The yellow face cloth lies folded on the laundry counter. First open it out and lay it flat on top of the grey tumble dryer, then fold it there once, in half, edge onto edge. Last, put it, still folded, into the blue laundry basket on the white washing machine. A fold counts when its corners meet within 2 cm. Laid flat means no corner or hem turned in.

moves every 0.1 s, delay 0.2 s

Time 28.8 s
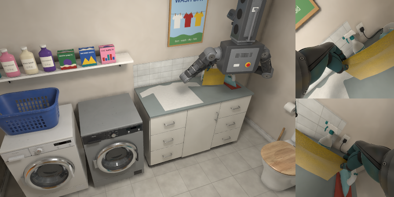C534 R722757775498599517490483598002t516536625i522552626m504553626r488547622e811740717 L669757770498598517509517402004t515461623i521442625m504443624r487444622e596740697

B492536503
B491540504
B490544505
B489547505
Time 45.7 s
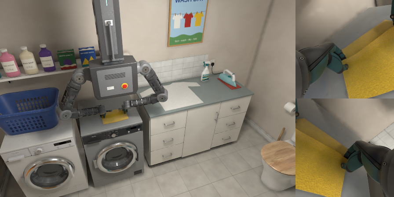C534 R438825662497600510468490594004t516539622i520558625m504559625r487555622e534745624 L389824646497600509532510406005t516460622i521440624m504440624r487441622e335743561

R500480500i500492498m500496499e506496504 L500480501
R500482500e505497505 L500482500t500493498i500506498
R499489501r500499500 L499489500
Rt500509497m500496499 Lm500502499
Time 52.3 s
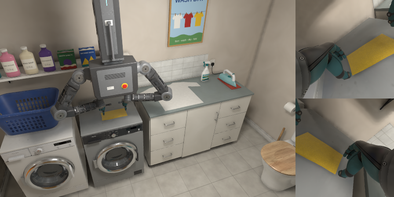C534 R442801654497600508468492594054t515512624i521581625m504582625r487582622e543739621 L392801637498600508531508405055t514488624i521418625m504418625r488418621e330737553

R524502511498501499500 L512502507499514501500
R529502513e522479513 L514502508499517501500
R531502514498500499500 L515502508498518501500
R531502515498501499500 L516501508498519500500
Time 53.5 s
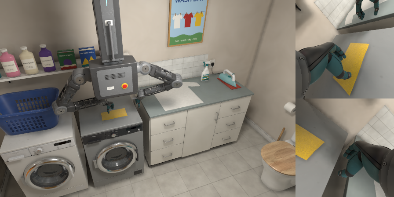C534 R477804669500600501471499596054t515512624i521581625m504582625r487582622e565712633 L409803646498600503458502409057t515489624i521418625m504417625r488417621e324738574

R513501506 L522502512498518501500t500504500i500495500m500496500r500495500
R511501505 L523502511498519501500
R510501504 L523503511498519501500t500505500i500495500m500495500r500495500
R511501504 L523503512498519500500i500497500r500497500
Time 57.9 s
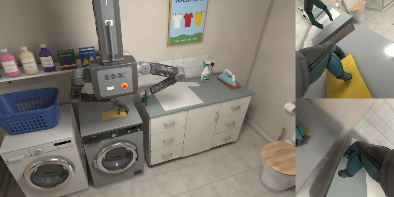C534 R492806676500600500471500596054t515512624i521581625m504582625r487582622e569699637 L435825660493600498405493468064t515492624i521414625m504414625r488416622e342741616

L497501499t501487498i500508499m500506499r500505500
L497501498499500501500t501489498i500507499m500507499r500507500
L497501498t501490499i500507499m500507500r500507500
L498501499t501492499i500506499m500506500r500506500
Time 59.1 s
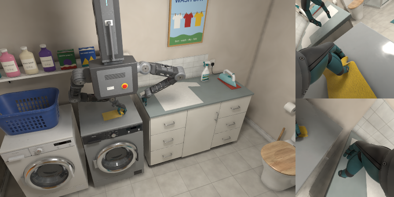C534 R492806676500600500471500596054t515512624i521581625m504582625r487582622e569699637 L431825658487599496406486469018t515466622i521434624m504433624r488433622e341740616

L497501499499500503500t501494499i500505499m500502500r500503500
L496501499499500503500t501494499i500506499m500502500r500504500
L496501499i500506499
L496501499499499502500t501493499i500507499m500502500r500504499
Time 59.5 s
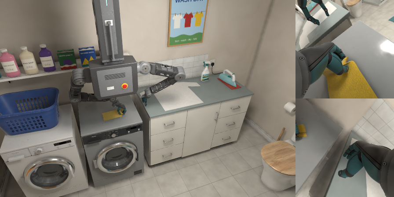C534 R492806676500600500471500596054t515512624i521581625m504582625r487582622e569699637 L430825658483598495407482469015t516464622i521435624m504435624r488435622e341740616

L496501499t501493498m500502499r500504499
L497500499500500501500t501492498i500507498m500502499
L497501499i500508498m500503499r500504500
hold
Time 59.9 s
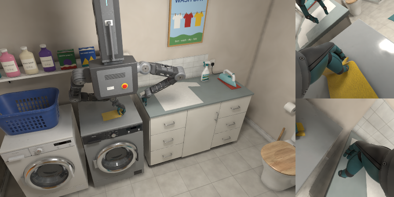C534 R492806676500600500471500596054t515512624i521581625m504582625r487582622e569699637 L429825657481598494407480469013t516464623i521436625m504437624r488437622e341740617

L499500500
L499499500t501491497r500503499
L499493500r500503499
L500485500
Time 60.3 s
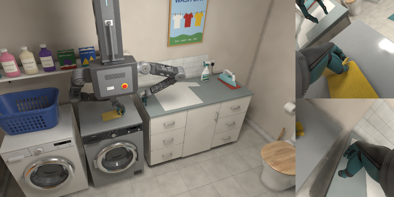C534 R492806676500600500471500596054t515512624i521581625m504582625r487582622e569699637 L429825657480598494407479469012t516464623i521437625m504439624r487438623e341740616

L500479500e493493505
L500478500t501492498
L500480500
L500483500
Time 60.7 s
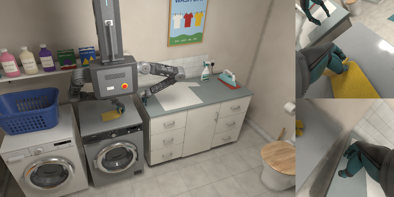C534 R492805676500600500471500596054t515512624i521581625m504582625r487582622e569699637 L428818657480598494407479469010t515463622i521437625m504439624r487439622e338737618

L501489500i499507498m500502500r500503499
hold
Li499508498
hold
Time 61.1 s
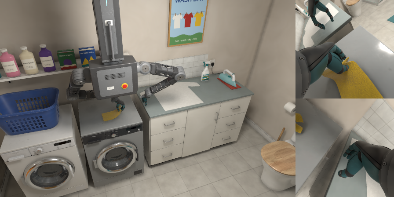C534 R492806676500600500471500596054t515512624i521581625m504582625r487582622e569699637 L428812657480598494407480469010t515463623i521437625m504439624r487439622e337736618

Lt501491497
Lm500502499r500503499
hold
hold
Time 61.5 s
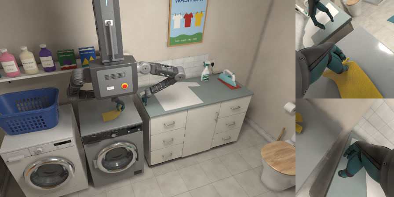C534 R492806676500600500471500596054t515512624i521581625m504582625r487582622e569699637 L428812657480598494407479469010t515463623i520438625m504439624r487440622e337736618

L498497500i500508498
L496492500
L493485500
L490480499
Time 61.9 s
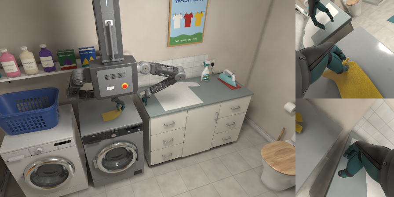C534 R492806676500600500471500596054t515512624i521581625m504582625r487582622e569699637 L428811657480598494407480469009t515463623i521438625m504440624r487440622e336736618

L489477499
L489478499
L492482499
L494488499
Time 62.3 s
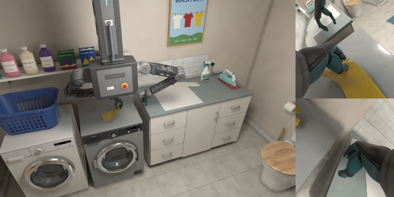C534 R492806676500600500471500596054t515512624i521581625m504582625r487582622e569699637 L424803657481598494407480469009t515463623i521438625m504440624r487440622e330732617

L497494499
L499498500
hold
hold
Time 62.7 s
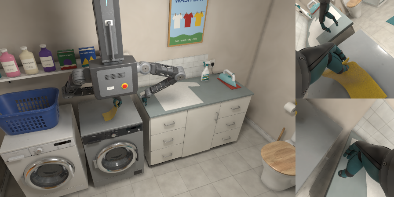C534 R492806676500600500471500596054t515512624i521581625m504582625r487582622e569699637 L422799656481598494407480469009t515463623i521438625m504440624r487440622e328731617

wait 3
L497494500
L492486501500499500500
L485476502
L481468502501498499500
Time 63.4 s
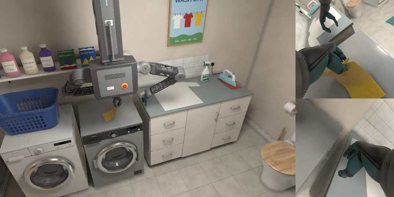C534 R492806676500600500471500596054t515512624i521581625m504582625r487582622e569699637 L421797656480598494407480469009t515463623i521438625m504440624r487440622e328731617

L477463502
L476461501501498499500
L474460502e475474493
L471461501500498499500
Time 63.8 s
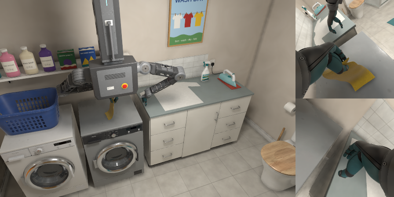C534 R492806676500600500471500596054t515512624i521581625m504582625r487582622e569699637 L412781657482598495408481466009t515463623i521438625m504440624r487440622e317722614

L466461500
L462463498501498499500
L458464498
L456465498501499500500
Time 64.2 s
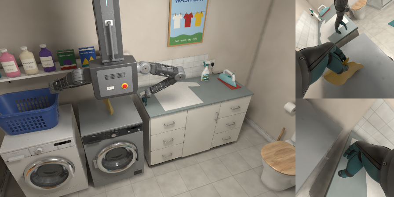C534 R492806676500600500471500596054t515512624i521581625m504582625r487582622e569699637 L398765657484599496408483464009t515463623i521438625m504440624r487440622e306710606

L456465498500498499500
L456465497500498499500
L457463495501498499500
L459462494
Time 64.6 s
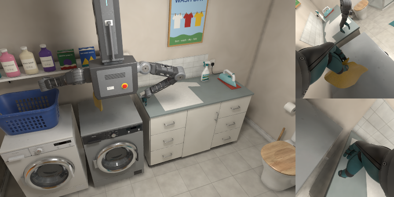C534 R492806676500600500471500596054t515512624i521581625m504582625r487582622e569699637 L380750655485599496409485461009t515463623i521438625m504440624r487440622e297696591

L461460492501498499500
L463458490501497499500
L464458489501497499500
L465458489501498499500
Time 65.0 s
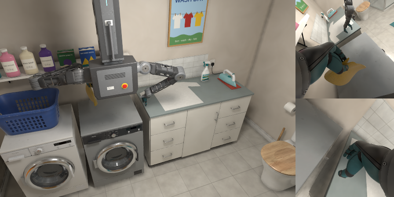C534 R492805676500600500471500596054t515512624i521581625m504582625r487582622e569699637 L365735652487599498410487459009t514463623i521438625m504440624r487440622e294684578

L464458489500498499500
L463459488500497499500
L460463487501497498500
L458467485502496498500e515486463
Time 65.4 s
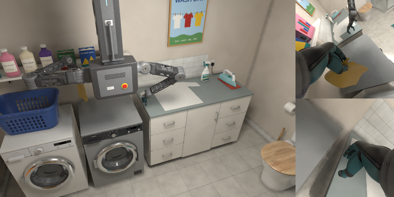C534 R492806676500600500471500596054t515512624i521581625m504582625r487582622e569699637 L349715647489599499411490455009t514463623i521438625m504440624r487440622e297670557

L455471483502496498500e516491465
L453475482502496498500
L450480482502495498500
L449483482502495498500
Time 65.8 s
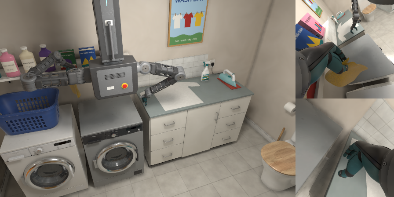C534 R492806676500600500471500596054t515512624i521581625m504582625r487582622e569699637 L333704641492600502413494451009t514463623i521438625m504440624r487440622e302665545

L448488483502496498500
L447493484501496498500
L446498485501496498500
L445500486502495498500r501503500
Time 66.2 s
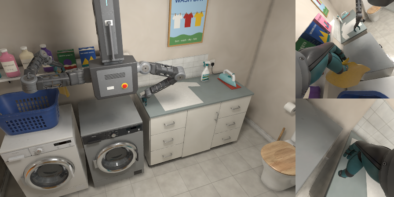C534 R492806676500600500471500596054t515512624i521581625m504582625r487582622e569699637 L309697632496600506417499444009t514463623i521438625m504440624r487440622e309663534

L447500487502496498500
L452500487502496498500
L463501490501497499500
L475500493
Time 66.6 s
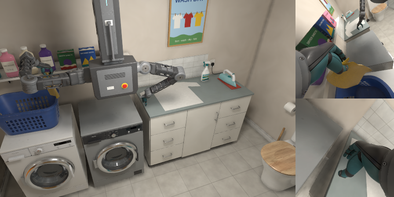C534 R492806676500600500471500596054t515512624i521581625m504582625r487582622e569699637 L287697627499600509420505440009t514463623i521438625m504440624r487440623e309663535

L488500498500499500500
hold
hold
hold
